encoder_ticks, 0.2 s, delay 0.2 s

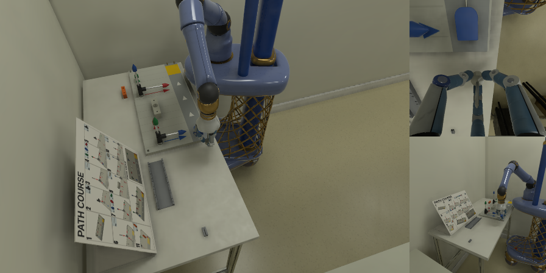R joints -63 48 33 93 -33 48 -60, 95 503 58, 0 -1 -100, -98 19 0, 19, tips 0 -18 146, 15 9 146, -15 9 146. Torso joints 563. Base. Camera 78 1161 868, 3 -64 -77, -100 -4 -1
1327,2599,2418,3111,1676,2598,1370,19,0,-18,146,15,9,146,-15,9,146,563,0,0,2048

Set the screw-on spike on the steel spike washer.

1326,2598,2418,3110,1678,2600,1375,4,0,-8,141,2,1,139,-2,1,139,563,0,1,2048
